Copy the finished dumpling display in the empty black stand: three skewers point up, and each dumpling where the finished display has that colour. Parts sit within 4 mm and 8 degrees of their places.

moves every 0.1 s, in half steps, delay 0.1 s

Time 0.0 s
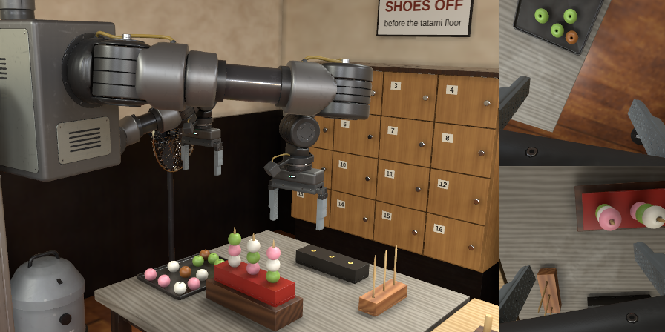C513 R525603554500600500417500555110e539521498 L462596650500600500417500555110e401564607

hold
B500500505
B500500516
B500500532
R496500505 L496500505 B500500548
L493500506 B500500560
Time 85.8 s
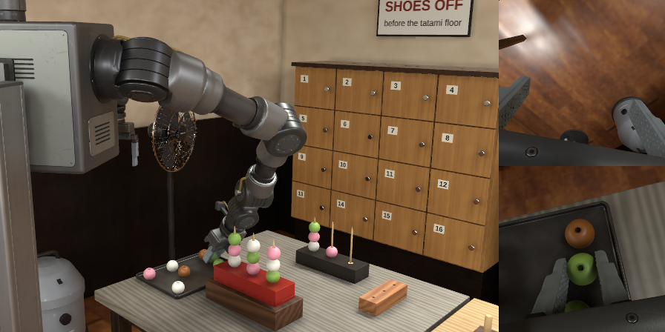C513 R469657634456580541568500573030e516550572 L393596671500600500401500514110e358564606

R527426497500512500500
R552438492500526500500
R571456488500534500500
R580464488500538500500e538470450
R577470489500538500500e532474456
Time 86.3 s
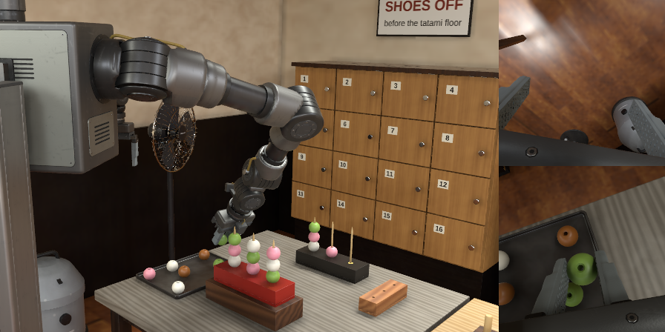C513 R479642633463580548579500561030e526540564 L393596671500600500401500514110e358564606

R575474490500540500500
R571476488500540500500
R575474488500540500500
R577474484500540500500
R577476484500540500500
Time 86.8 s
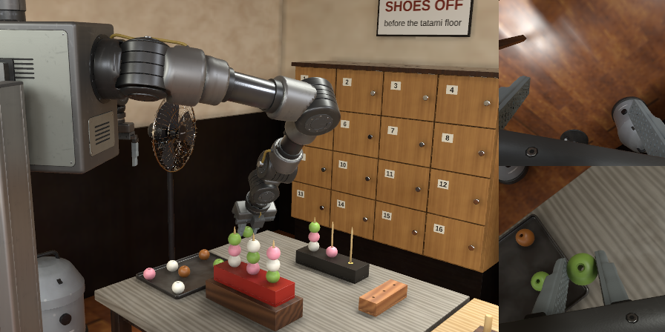C513 R500635630483580558596500527030e535533551 L393596671500600500401500514110e358564606

R577478484500540500500
R578478487500540500500
R578476487500540500500e512480475
R580476486500540500500
R580474486500538500500
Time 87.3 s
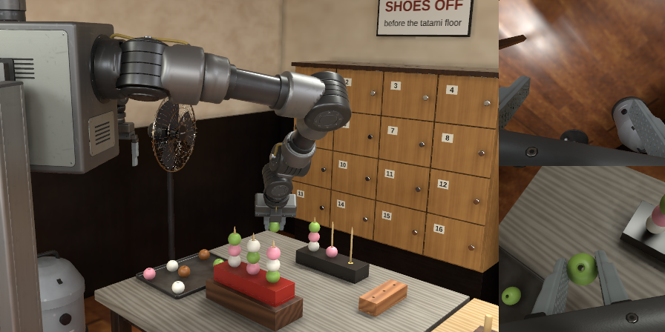C513 R519629626504580560600501493030e538529543 L393596671500600500401500514110e358564606

R581474484501538498500
R580472481499540497500
R578472481498540499500
R579474485500536500500
R583480491500530500500
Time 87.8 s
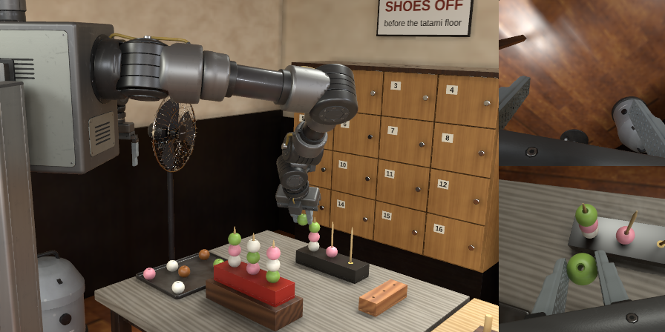C513 R538623622522580556593500463030e540526538 L393596671500600500401500514110e358564606

R576488497500522500500
R554496504
R530500505
R512500502
hold
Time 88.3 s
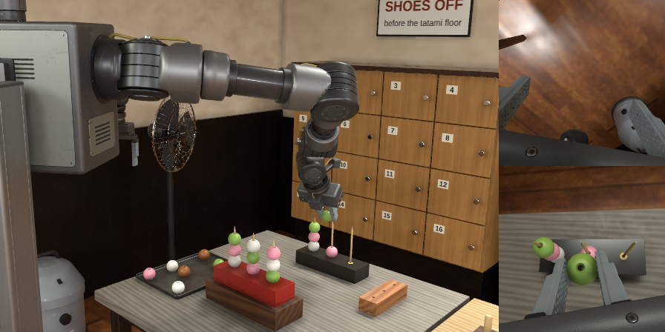C513 R554620622530580552586501449030e540525537 L394596671500600500401500514110e358564606

hold
R503500508e498496512
R509502516
R516504530
R521508534
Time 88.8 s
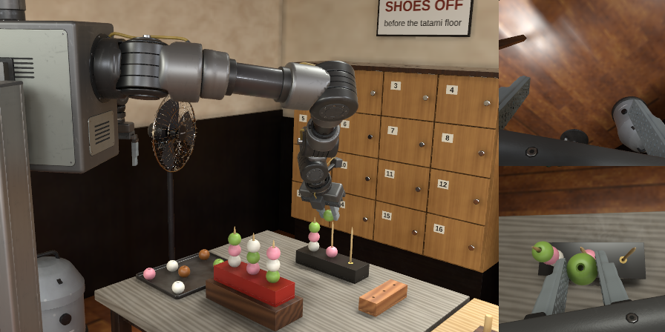C513 R555620624530580552586501449030e540525538 L393596671500600500401500514110e358564606

R517512528
R508518514
R502518505
R499514502
R498508499
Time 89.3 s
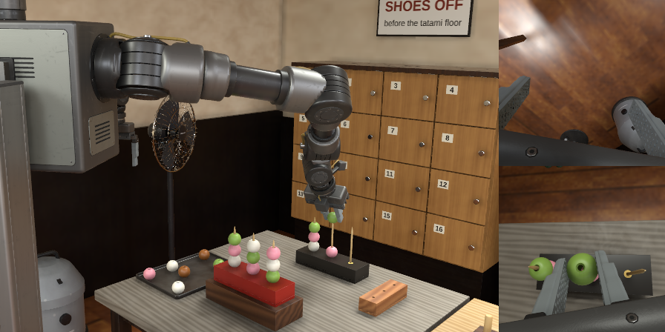C513 R558625629530580552586500449030e538528545 L393596671500600500401500514110e358564606

hold
hold
R500512500
R502526501
R502546501
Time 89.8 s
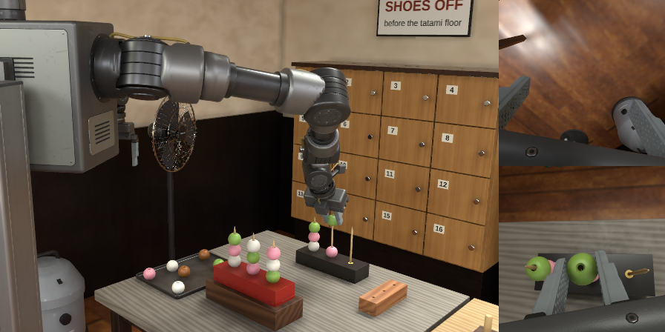C513 R558627629530580552586501449030e537529545 L393596671500600500401500514110e358564606

R501560503
R499564502
R497556501
R498538499
R498522499501500498515
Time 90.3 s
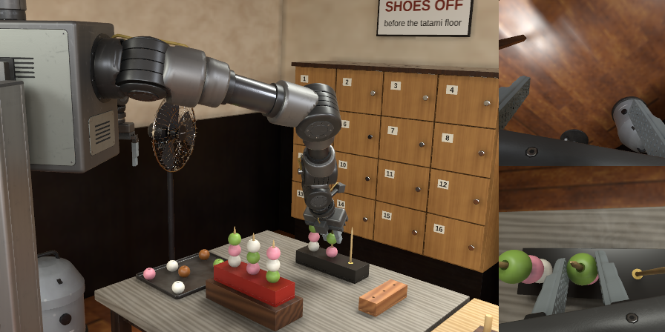C513 R558641630530580552586500449030e534538551 L393596671500600500401500514110e358564606

R498508499
hold
hold
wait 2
R495492492
R488480480
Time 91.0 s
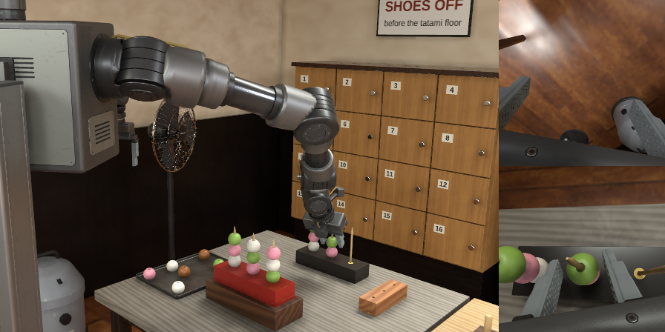C513 R558643630531580552586500449045e532540552 L393596671500600500401500514110e358564606

R473466464
R451456454500498500500e527456452
R422458464499492502500
R396466486499486502500
R384482507500482500500
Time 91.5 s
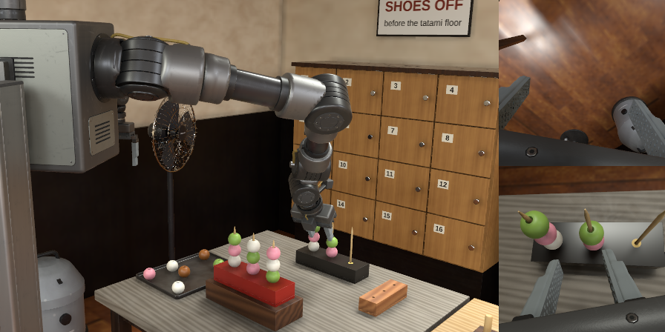C513 R546634621529580553588500452045e538532543 L394596671500600500401500514110e358564606

R378494516500482500500
R378500518500480500500e486510535
R376500517500480500500
R377500515500480500500
R375502512499482502500
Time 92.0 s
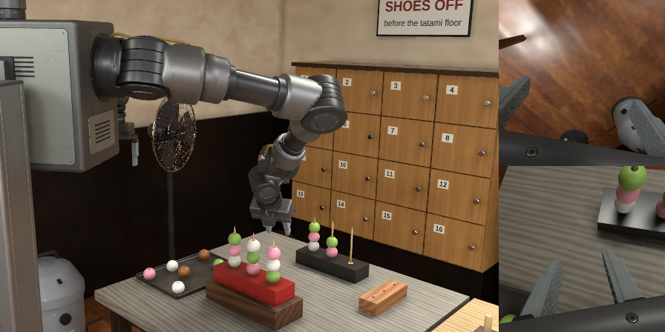C513 R512632625519580557595500468045e535534550 L393596671500600500401500514110e358564606

R378508505499482502500
R382516500500480500500e471526549
R382520496500480500500e468530550
R383520492500480500500e464534550
R380522489500482500500e459540546
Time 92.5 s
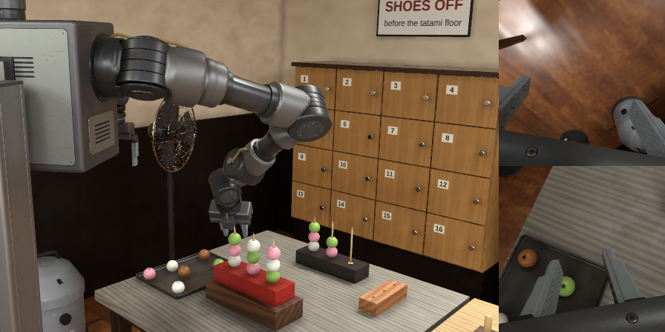C513 R482636625509580559599500484045e527541562 L393596671500600500401500514110e358564606

R379524486500482500500e452544548
R379524486500482500500e447544548
R385526488500480500500e446546546
R395526490500484500500e446542541
R408526488500488500500
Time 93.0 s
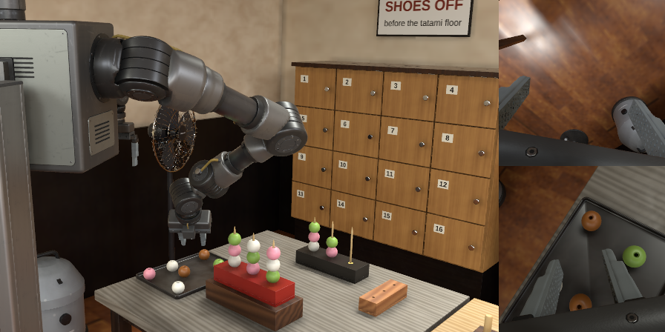C513 R453642621500580560600500500045e514552573 L393596671500600500401500514110e358564606

R433520491
R460516493
R480508497
hold
hold
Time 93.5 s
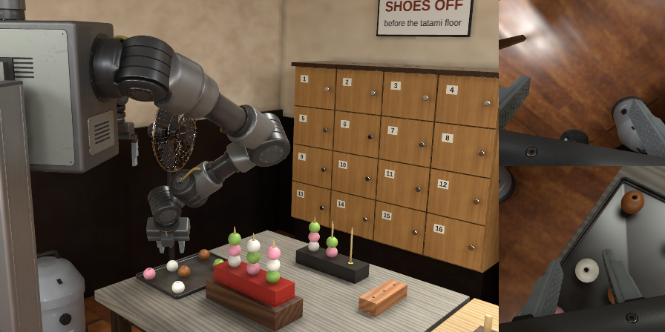C513 R443646620499580560600500503045e507558577 L393596671500600500401500514110e358564606

hold
R500500500
R500502500
R501510503500498500500
R501520503
R502536501
R501548498
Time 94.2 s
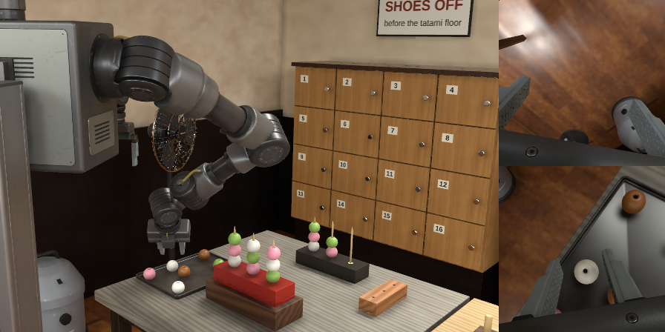C513 R443649620498580560600500504045e506559577 L393596671500600500401500514110e358564606

R500546500
R498538499
R498524499
R499514497
R499506497
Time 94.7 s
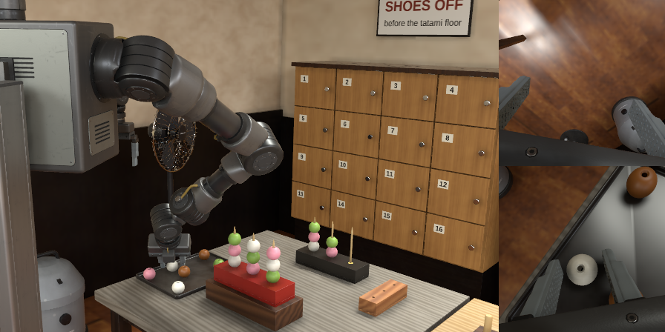C513 R443658620498580560600500503045e502563577 L393596671500600500401500514110e358564606

hold
hold
R500500500500500500479
hold
hold
hold
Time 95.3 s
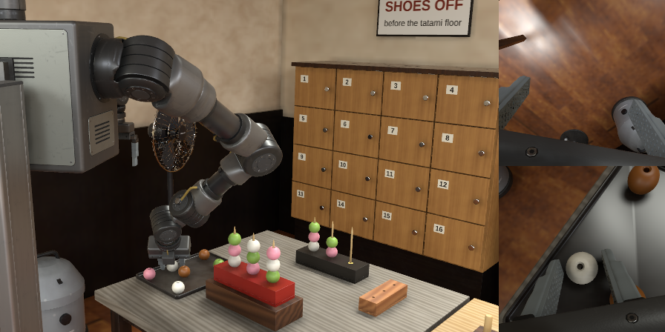C513 R443659620498580560600500504037e502564577 L393596671500600500401500514110e358564606

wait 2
R500496500500500500491
R498486499
R499470502
R507446503500502500500
R524428505500504500500
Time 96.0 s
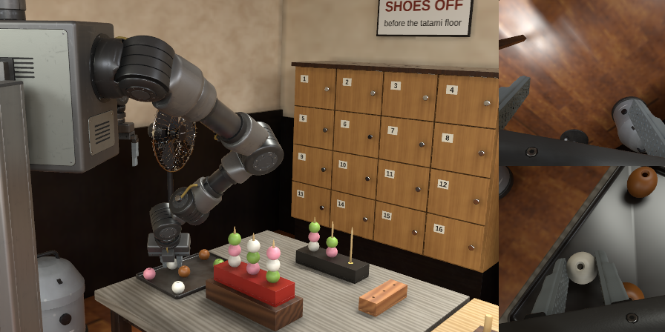C513 R443656620498580560600500504030e503562577 L393596671500600500401500514110e358564606

R558432511500510500500e554450482
R592446516500514500500e563446470
R615460518500518500500e564446460
R621464519500518500500e562448455
R620468516500520500500e554452454
